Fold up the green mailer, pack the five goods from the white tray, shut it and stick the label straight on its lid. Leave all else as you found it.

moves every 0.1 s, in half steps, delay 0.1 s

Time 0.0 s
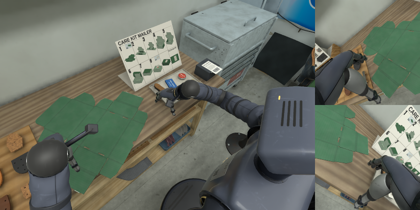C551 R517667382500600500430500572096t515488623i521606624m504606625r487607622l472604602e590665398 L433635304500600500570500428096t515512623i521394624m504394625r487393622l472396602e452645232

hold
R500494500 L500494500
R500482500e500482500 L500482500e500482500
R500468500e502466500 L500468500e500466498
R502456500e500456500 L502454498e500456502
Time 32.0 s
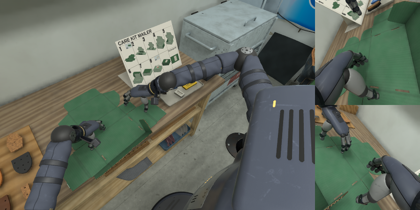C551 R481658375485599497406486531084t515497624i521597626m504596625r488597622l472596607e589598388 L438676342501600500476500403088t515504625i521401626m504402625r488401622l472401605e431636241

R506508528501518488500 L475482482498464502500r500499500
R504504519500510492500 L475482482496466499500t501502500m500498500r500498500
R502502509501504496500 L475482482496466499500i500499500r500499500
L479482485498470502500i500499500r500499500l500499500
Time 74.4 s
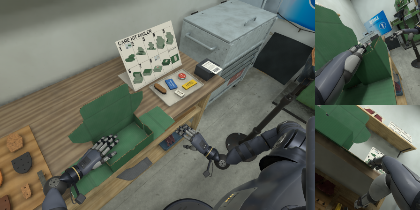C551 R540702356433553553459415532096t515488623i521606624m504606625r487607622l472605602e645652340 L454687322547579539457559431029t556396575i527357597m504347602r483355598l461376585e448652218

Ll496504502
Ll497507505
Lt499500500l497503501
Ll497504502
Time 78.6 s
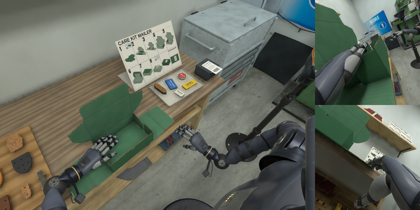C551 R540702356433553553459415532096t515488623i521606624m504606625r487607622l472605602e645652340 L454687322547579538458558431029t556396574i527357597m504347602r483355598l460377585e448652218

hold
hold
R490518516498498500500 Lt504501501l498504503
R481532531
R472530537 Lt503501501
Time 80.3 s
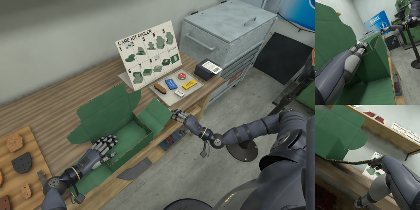C551 R529683368426553541456415531096t515488623i521605624m504607625r487607622l472605602e645642349 L454687322548579538459559430030t558397574i527357597m504347602r483355598l460378585e448652218

R456450468492488500500e491492512 Lt498500501
R453456463490494500500i501501500e483504511 Lt497500501l499504505
R451462459488498498500 Lt498500501l499504505
R448468454488506498500 Lt498500501
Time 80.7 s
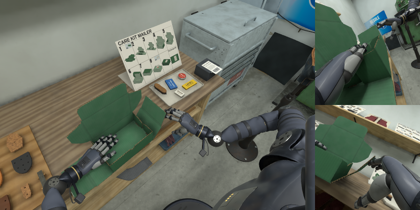C551 R520672360423555532455417533096t515488623i521605624m504607625r487607622l472605602e643640352 L454687322547579539458559431029t554396575i527357597m504347602r483355598l461375583e448651218

R447474452490516498500i501501499 Lt498500500l498505505
R446484454494524499500 Lt499500500
R449490459496528497500m500499500
R451496469498526498500i501499501e419578467 Lt502501501l497505505
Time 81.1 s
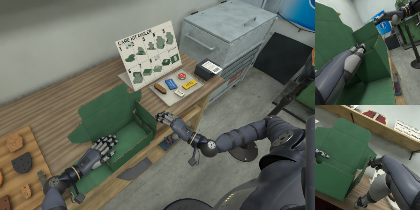C551 R510667349428558539460420544096t515488623i521605624m504607625r487607622l472605602e632654348 L454687322548579538459558430028t550395574i527357597m504347602r483355598l461377584e448651218

R449498481500516498500t500501501i501497501m500498500r500498500l500499501 Ll497505506
R447500497500500498500i501495502 Lt502501501l497506506
R449502510498486498500t500502501i501495501 Ll497505506
R454506517495476495500i501496501m500499500 Lt502501501
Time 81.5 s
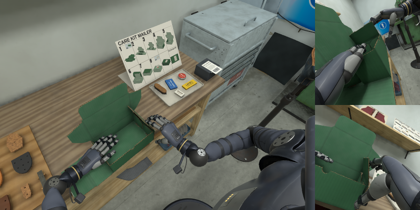C551 R500665346432558544463420547096t515488623i520602625m504605625r487605622l472603603e618666343 L454687322548579538458558430028t552395574i527357597m504347602r483355598l460378586e448651218

R461508518490470488500i501496501
R468510516485470483500i501496501 Lt502501501l498505505
R473510513482472480500 Lt502501501l499506506
R475510511482476478500i501496501 Lt502501501
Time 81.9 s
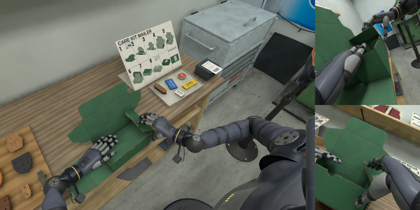C551 R493667348430567524446428544096t515490624i521598626m504604625r487605622l472603603e616659352 L454687322547579539458559431029t553396575i527357597m504347602r483355598l459376584e448652218

R477510512483478474500i501496501 Lt503502501
R477512512481482472500i501496501e475438552
R477512512480486469500 Lt502501500
R481512510480488467500
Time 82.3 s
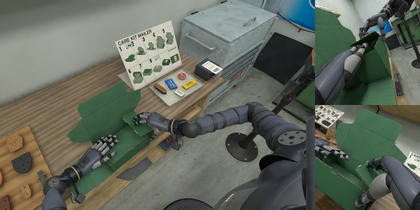C551 R490668349441581505428445543095t515490624i522595627m504604625r487605622l472603603e612648362 L454687322547579539458559431030t555397575i527357597m504347602r483355598l460378586e448652218

R484514509480490467500 Lt503501499l499505503
R484514509480492467500i499500500 Lt501500500
R484514507482496468500 Lt501500500l499504503
R489512506485498472500i499504499r500499500 Lt500501501l499505503
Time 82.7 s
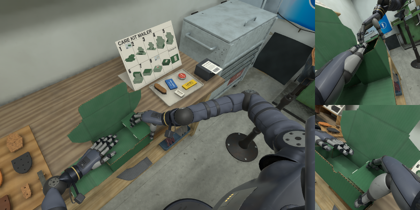C551 R488670349462592490415469543094t515490624i521594627m504604625r488605622l472603603e605637370 L454687322548579538458558430029t557396574i527357597m504347602r483355598l460380587e448652218

R493512505490498479500i500508498 Ll499503502
R495512505493498486500t500501500i500508498
Rr499496501 Lt502502502
Rr499496501 Lt503502502l498500501
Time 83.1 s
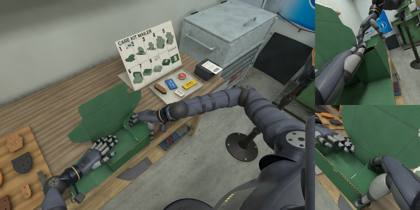C551 R488671349473595484412482543096t515490624i521602625m504604625r488607621l472603603e599632372 L454687322548579537459558430029t555396573i527357597m504347602r483355598l461380586e448651219

Ri500501500r499495501 Ll498502503
Rt500499500i500501500 Lt502502502l498501502
R502510498500494498500 Lt501502502l498503504
R511510494504486499500t500499500i500501500m500501500r498496502
R522510490506476499500r498495502 Ll498504505
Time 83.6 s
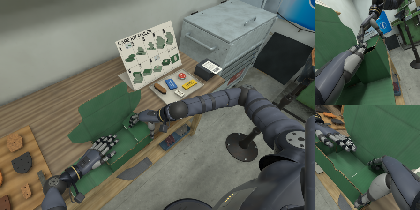C551 R489671349474595485410482540096t515489623i521604625m504604625r488606621l472603603e600632372 L454687322548579537459558430029t556396574i527357597m504347602r483355598l460377584e448651219

R529510488508470500500m500501500r499495502e531472507 Lt502502502l498505505
R526510491508470500500e527472506 Ll498504505
R519508498509470498500t500499500m500501500l500501500 Lt501501502
R511508506507468495500 Lt500501502
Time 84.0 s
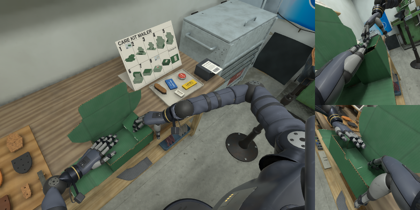C551 R495672346477596487404479518096t515489623i521603625m504605625r487606621l472603603e606627373 L454687322548579538459558430030t556397574i527357597m504347602r483355598l460377585e448651219

R505508515505466495500i500502499 Lt498500501l498504504
R500508518505466497500r500496501 Lt497499501
R500508518507466497500t500502501i500501500r501497501l500501500
R496510518507466497500m500499500 L500532498t497499501l498504505
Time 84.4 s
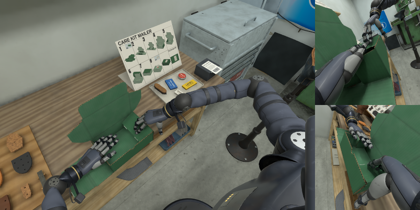C551 R497673349481597487402480492096t515488623i521602625m504606625r486605622l472602603e607621375 L454687322548579538458558430029t555396574i527357597m504347602r483355598l460378585e448651219

R490510518507466497500t500505501i500498500m500496500r501495500l500497502 L500524500491498492500
R482512517509466498500t500505501i500495501m500495500l500498501 L500518502t497500500l499504505
R476514515510464500500t500506500i500494500m500492500r500502500l500496502 L500514500t497500500l500504504
R474516515508464500500t500505500i500496500m500500499l500494503 L500514500493498492500t499500500l500503503
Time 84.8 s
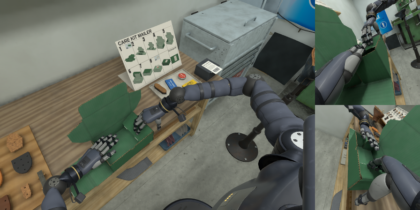C551 R495674352485598490408482466091t515494625i521599626m504601625r488601622l472600604e603620375 L454687322548580538459558429028t552395575i527357597m504347602r483355598l459378586e448651218

R477516513509466498500t500508500i500493500m500502500 Lt501500500l500503503
R478516510509466494500t500512500i500489500l500493503e447502499 Lt501500500l500501502
R478518508510466490500t500506501i500498501m500495501l500498501 Ll500501501
R480520508508470489500 Lt498499499
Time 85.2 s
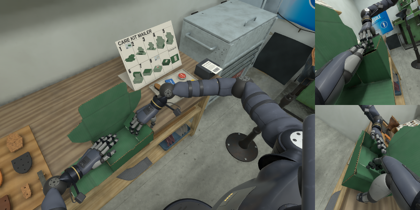C551 R491677355490599493420487442075t515505625i521590626m504602625r488606622l472593608e593622375 L454686322548579538460558429028t552395575i527357597m504347602r483355598l460377586e448651217

R484520507506476489500t500504500i500498500m500491500l500497501
R490518510506488493500 Lt498499499
R497518514503502496500 Lt498499500
R506514518495506505500t500503500i500496500m500497500l500498501
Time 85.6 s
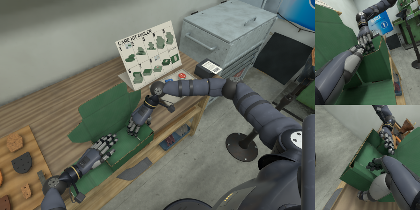C551 R489680356496600496428495431067t515510625i521590626m504592625r488606622l472590609e583623374 L454686322548579538460558429027t550394574i527357597m504347602r483355598l461379588e448651217

R511510517489504514500t500503500i500495500m500497500l500497500 Ll499500500
R511506515489502514500m500497500l500497500 Lt501501500l499500499
R508504510490500510500t500503500i499495500m500497500l500497500 Lt502502501
Ri499495500m500497500l500498500 Lt502501501l499500499
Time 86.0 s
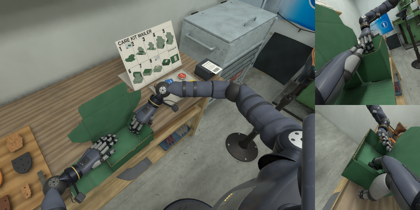C551 R491682359488599489427484433061t515513625i521588626m504589625r488606622l472587609e588627373 L454686322548579538460558429027t550394574i527357597m504347602r483355598l461378586e448651217

R499502504498500502500t500503500i500494500m500497500l500498500 Lt502501501
R498502502m500497500l500498500
Rt500503500i500495500m500497500l500498500 Lt499500500l498500499
Rt500503499i500495499m500497499l500497500 Ll498500498
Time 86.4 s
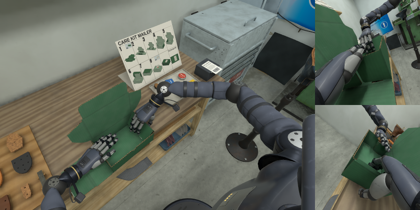C551 R491682359486598487428481434055t515516625i521585626m504586625r488606622l472584609e589628373 L454686322548579538460558429028t552395575i527357597m504347602r483355598l461378586e448651217

Rt500503499i500494499m500497499 Lt498499500l498500498
Rt500503499i500494500m500496500l500497500 Ll498500497
Rt500505499i500493500m500496500l500497500 Ll498499497
Rt500505499i500493500m500496500r500499500 Lt501501500l499499496
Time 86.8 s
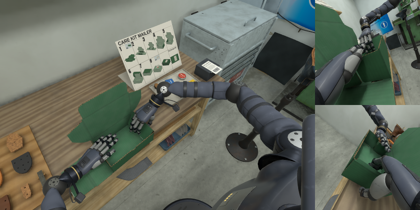C551 R491682359486598487428481434048t515520624i521582625m504583625r488606622l472580609e589628373 L454687322548579538460558429027t550394574i527357597m504347602r483355598l460377584e448651217

Rt500506500i500492500m500496500l500497500 Ll500498496
Rt500507499i499492499m500496500l500497500 Lt503501500l500501499
Rt500507499i499492499m500495500r500499500l500497500 Lt502500500
Rt501508499i500491499m500495500l500496500 Ll499502502
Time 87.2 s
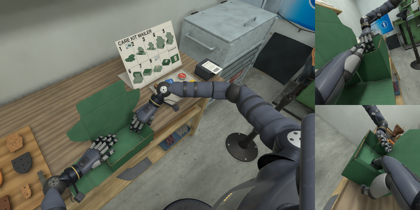C551 R491682359487598487428481434035t515527623i521576625m504578625r488605622l472576609e589628373 L454687322549579537461557428027t550394574i527357597m504347602r483355598l460375580e448651218

Rt501507499i500491499m500495500r500499500l500496500 Lt501501501l499502503
Rt501507498i500491498m500495499r500499500l500496500 L502512500498500498500t502502501l499502504
Rt500508498i500490498m500495499r500498500l500496500 Lt503502501
Rt500509497m500495499 Lt502501501l500502504
